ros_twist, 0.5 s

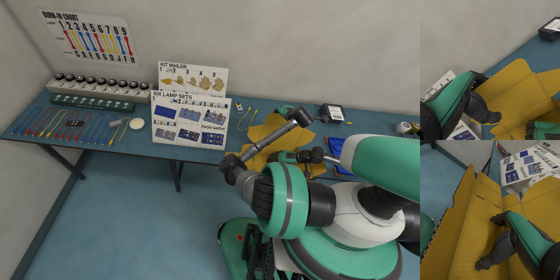R 369 32 815, 6 1 -100, 25 97 3, 96, tips 15 -12 122, 21 106 124, 4 107 125, -13 107 121, -28 105 102. L 474 83 1055, 13 1 -99, -99 -6 -13, 69, tips 15 -5 124, 21 -89 125, 4 -89 125, -12 -89 122, -27 -91 108. Base. Camera -171 385 1746, 58 4 -82, 13 -99 5

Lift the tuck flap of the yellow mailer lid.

right_twist: {linear: {x: 0.000, y: 0.000, z: 0.000}, angular: {x: 0.00, y: 0.00, z: 0.00}}
right_gripper: {position: 0.096}
right_thumb: {thumb_x: 0.000, thumb_y: -0.001, thumb_z: -0.002}
right_index: {index_x: 0.000, index_y: 0.000, index_z: 0.000}
right_middle: {middle_x: 0.000, middle_y: 0.000, middle_z: 0.000}
right_ring: {ring_x: 0.000, ring_y: 0.000, ring_z: 0.000}
right_little: {little_x: 0.000, little_y: 0.000, little_z: 0.000}
left_twist: {linear: {x: -0.091, y: -0.009, z: 0.012}, angular: {x: -0.01, y: 0.05, z: 0.00}}
left_gripper: {position: 0.069}
left_thumb: {thumb_x: 0.000, thumb_y: 0.000, thumb_z: 0.000}
left_index: {index_x: 0.000, index_y: 0.000, index_z: 0.000}
left_middle: {middle_x: 0.000, middle_y: 0.000, middle_z: 0.000}
left_ring: {ring_x: 0.000, ring_y: 0.000, ring_z: 0.000}
left_little: {little_x: 0.001, little_y: 0.010, little_z: 0.003}
cmd_vel: {linear: {x: 0.000, y: 0.000}, angular: {z: 0.000}}
